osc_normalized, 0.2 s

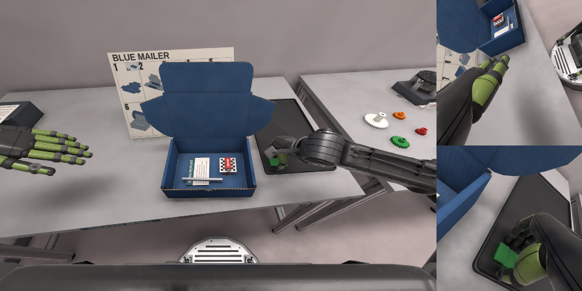R 394 -199 841, -3 0 -100, 100 7 -3, 40, tips 15 19 125, 21 74 125, 4 74 125, -12 75 122, -27 77 109. L 271 416 984, -5 13 -99, -34 93 14, 29, tips 55 -104 74, 27 -143 97, 4 -153 102, -17 -145 98, -40 -122 85. Base. Head 0 52. Camera 95 1 1310, 62 0 -79, 0 -100 0

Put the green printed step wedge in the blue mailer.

[0.002, 0.002, -0.014, 0.000, 0.000, 0.000, 0.16, 0.000, 0.000, 0.000, 0.000, 0.000, 0.000, 0.000, 0.000, 0.000, 0.000, 0.000, 0.000, 0.000, 0.000, 0.000, 0.000, 0.000, 0.000, 0.000, 0.000, 0.000, 0.39, 0.000, 0.000, 0.000, 0.000, 0.000, 0.000, 0.000, 0.000, 0.000, 0.000, 0.000, 0.000, 0.000, 0.000, 0.000, 0.000, 0.000, 0.000, 0.000, 0.000]
